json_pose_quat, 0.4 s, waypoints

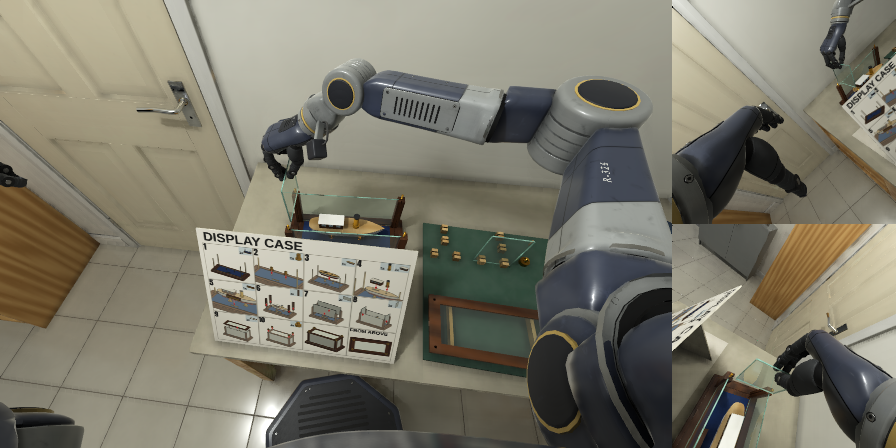R 540 30 1086, 5 5 -100, 34 94 6, 0, tips 14 39 124, 24 52 126, 6 54 125, -10 41 59, -21 40 54. L 381 407 1231, 18 -11 -98, -85 49 -21, 96, tips 15 12 123, 21 -106 124, 4 -106 125, -13 -107 122, -28 -104 102. Base. Head -9 56. Camera 103 -9 1540, 54 -8 -83, -15 -99 0
{"right": {"position": [0.540, 0.030, 1.086], "rotation": [0.018, 0.172, 0.985, 0.027], "gripper": 0.000, "thumb": [0.014, 0.039, 0.124], "index": [0.024, 0.052, 0.126], "middle": [0.006, 0.054, 0.125], "ring": [-0.010, 0.041, 0.059], "little": [-0.021, 0.040, 0.054]}, "left": {"position": [0.381, 0.407, 1.231], "rotation": [0.052, -0.496, 0.862, -0.092], "gripper": 0.096, "thumb": [0.015, 0.012, 0.123], "index": [0.021, -0.106, 0.124], "middle": [0.004, -0.106, 0.125], "ring": [-0.013, -0.107, 0.122], "little": [-0.028, -0.104, 0.102]}, "base": [0.000, 0.000, 0.000], "head": [-0.149, 0.986]}

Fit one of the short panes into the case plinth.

{"right": {"position": [0.536, 0.030, 1.070], "rotation": [0.034, 0.175, 0.984, 0.027], "thumb": [0.016, 0.046, 0.122], "index": [0.023, 0.049, 0.124], "middle": [0.006, 0.052, 0.124], "little": [-0.021, 0.040, 0.053]}, "left": {"position": [0.382, 0.407, 1.231]}, "base": [0.000, 0.000, 0.001]}
